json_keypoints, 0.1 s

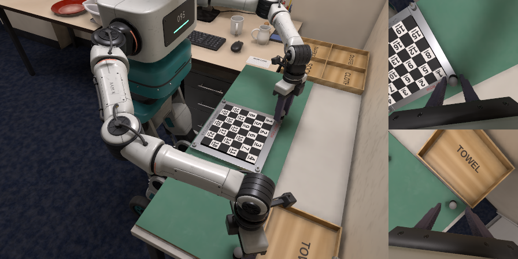R 562 -467 74, 0 0 -100, 57 -82 0, 76. L 525 88 56, 0 -1 -100, 35 94 -1, 41. Base. Camera 586 -760 788, -32 62 -72, 89 45 -1
{"right": {"points": [562.0, -466.5, 194.5, 534.6, -427.4, 74.4, 589.5, -506.0, 74.6]}, "left": {"points": [524.9, 88.6, 175.9, 535.4, 116.3, 55.7, 514.1, 59.3, 56.1]}, "base": [0.0, 0.0, 0.000]}

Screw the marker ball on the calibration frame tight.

{"left": {"points": [524.9, 88.6, 175.9, 534.4, 116.7, 55.7, 515.1, 58.9, 56.1]}, "base": [-0.1, 0.0, 0.000]}
